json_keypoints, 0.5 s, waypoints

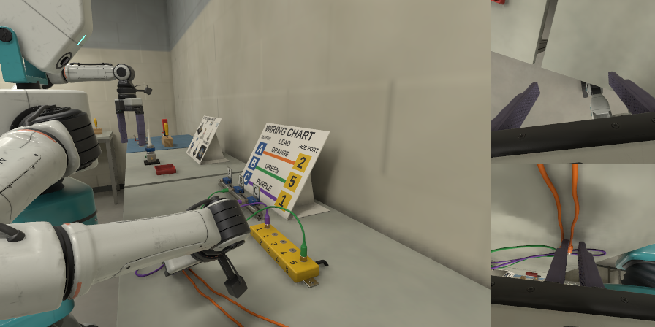R 199 -320 20, 18 73 -66, -97 24 0, 18. L 428 258 218, 0 0 -100, 0 -100 0, 128. Base. Camera -101 -761 363, 75 62 -23, 63 -77 -2
{"right": {"points": [176.6, -407.5, 99.1, 217.0, -324.6, 20.0, 180.4, -315.4, 20.0]}, "left": {"points": [427.4, 258.3, 337.7, 427.6, 184.3, 217.7, 427.4, 332.3, 217.7]}, "base": [0.0, 0.0, 0.000]}

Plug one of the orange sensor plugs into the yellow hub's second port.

{"right": {"points": [177.0, -404.1, 98.3, 217.6, -321.5, 19.0, 180.7, -312.1, 19.0]}, "left": {"points": [427.6, 258.1, 337.6, 427.8, 184.1, 217.6, 427.6, 332.1, 217.6]}}
